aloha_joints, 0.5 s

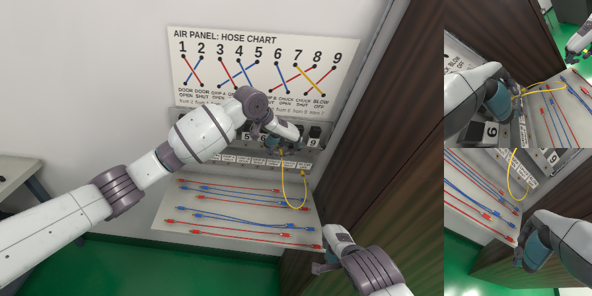R joints 51 54 -49 109 34 -60 29, 715 -282 51, 15 -13 -98, 95 30 10, 3, tips 24 41 134, 27 75 136, 9 54 92. L joints 75 13 -39 74 56 -74 -25, 877 -38 237, 19 -3 -98, -49 86 -12, 0, tips 24 -44 134, 27 -72 135, 9 -56 79. Torso joints 537. Base. Camera 276 -102 708, 70 35 -63, 48 -88 4
[1.308, 0.225, -0.676, 1.287, 0.973, -1.292, -0.444, 0.00, 0.024, -0.044, 0.134, 0.027, -0.072, 0.135, 0.009, -0.056, 0.079, 0.898, 0.943, -0.847, 1.898, 0.590, -1.049, 0.511, 0.03, 0.024, 0.041, 0.134, 0.027, 0.075, 0.136, 0.009, 0.054, 0.092, 0.537, 0.000, 0.000, 0.000]

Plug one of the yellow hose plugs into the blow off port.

[1.320, 0.196, -0.662, 1.149, 1.015, -1.259, -0.525, 0.00, 0.024, -0.052, 0.131, 0.029, -0.063, 0.130, 0.009, -0.056, 0.079, 0.889, 0.944, -0.841, 1.903, 0.575, -1.054, 0.535, 0.03, 0.024, 0.041, 0.134, 0.027, 0.075, 0.136, 0.009, 0.055, 0.092, 0.537, 0.000, 0.000, 0.000]
